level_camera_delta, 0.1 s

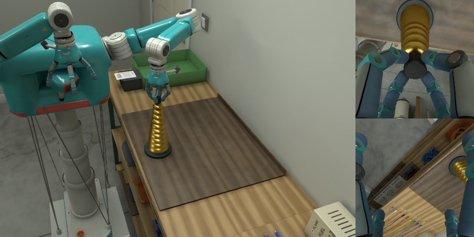R -333 548 937, 0 100 0, 94 0 35, 126, tips 0 -73 123, 72 0 123, 0 72 123, -72 0 123. L -56 710 1093, 0 100 0, 97 0 -26, 25, tips 0 20 123, 19 0 124, 0 -19 123, -20 0 123. Base. Camera 998, 2 60 80, 100 -3 0

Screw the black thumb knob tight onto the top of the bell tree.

R500500500t500500500m500500500 L500501500500521500484t500492497i492500496m500508496r508500496
